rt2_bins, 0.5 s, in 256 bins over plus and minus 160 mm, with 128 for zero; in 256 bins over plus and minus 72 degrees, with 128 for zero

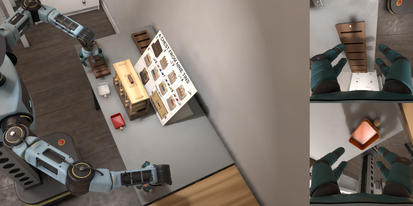R 478 -481 88, -16 30 -94, -67 -73 -12, 70, tips 19 -43 131, 19 43 131, -19 43 131, -19 -43 131. L 472 229 111, 8 13 -99, -99 10 -7, 71, tips 19 44 131, 19 -43 131, -19 -43 131, -19 43 131. Base. Camera 282 -779 1352, 27 43 -86, 91 -41 8

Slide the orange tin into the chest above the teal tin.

0 132 116 123 122 127 107 95 128 128 128 128 128 128 128 128 128 128 128 128 128 128 128 128 128 128 93 128 128 128 128 128 128 128 128 128 128 128 128 128 128 128
